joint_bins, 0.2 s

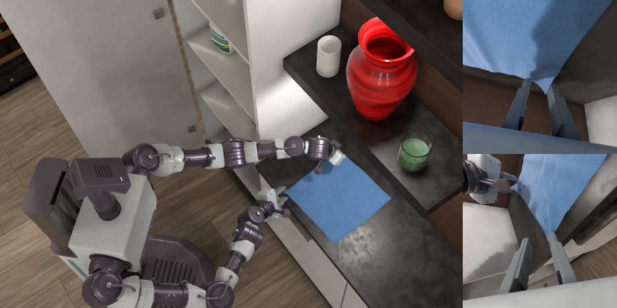R joints 57 -8 -82 75 -23 -32 -56, 513 330 44, 38 75 -54, 26 -64 -72, 30. L joints 47 29 -8 54 -14 -74 -125, 694 534 21, 35 43 -83, -77 64 0, 30. Torso joints 509. Camera 685 -598 2037, -17 46 -87, 98 19 -9

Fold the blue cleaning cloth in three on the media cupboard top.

134 128 120 129 130 127 116 73 128 128 128 128 128 127 128 72 128
